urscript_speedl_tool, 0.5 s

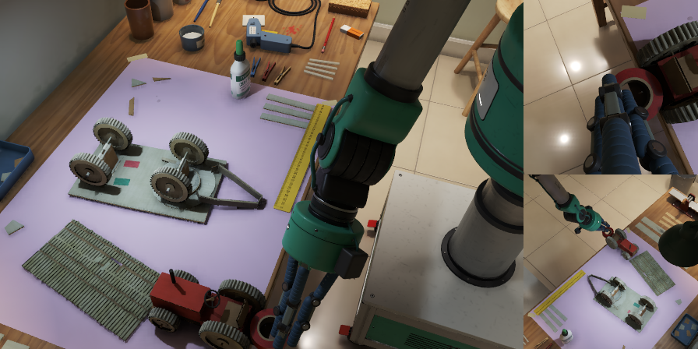R 37 709 293, -30 81 -51, -95 -30 8, 16. Camera 1512, 0 76 65, 100 -1 0

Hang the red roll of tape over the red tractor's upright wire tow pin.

speedl(in_tool([0.001, 0.008, -0.004, 0.00, 0.00, 0.00]), a=5)
rq_move(255)
